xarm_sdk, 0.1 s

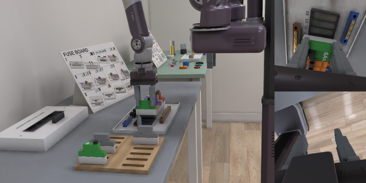R 186 -425 132, 0 0 -100, 0 -100 0, 58. L 317 144 81, 0 0 -100, 99 15 0, 44. Base. Camera -186 1347 427, 40 -89 -22, -92 -39 -6
right.set_servo_cartesian([185.9, -425.4, 131.5, -179.7, 0.0, -0.2])
right.set_gripper_position(521)
left.set_servo_cartesian([317.4, 143.8, 81.4, -179.8, -0.2, 98.4])
left.set_gripper_position(401)
base.move(0.0, 0.0, 0.0)

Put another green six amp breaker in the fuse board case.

right.set_servo_cartesian([185.9, -425.3, 131.5, -179.8, 0.0, -0.2])
left.set_servo_cartesian([317.6, 143.6, 78.2, -180.0, 0.0, 98.5])
left.set_gripper_position(312)
base.move(0.0, 0.1, 0.0)
